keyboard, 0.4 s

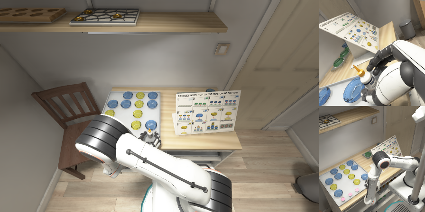R -58 777 394, 16 36 92, 98 0 -18, 50, tips 22 30 177, 34 101 178, 9 101 178, -14 57 94, -30 56 85. Base. Head 0 50. Camera 828, 0 77 64, 100 0 0

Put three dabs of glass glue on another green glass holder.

> x13 thumb 0 5 0 index 0 -6 0 middle 0 -6 0
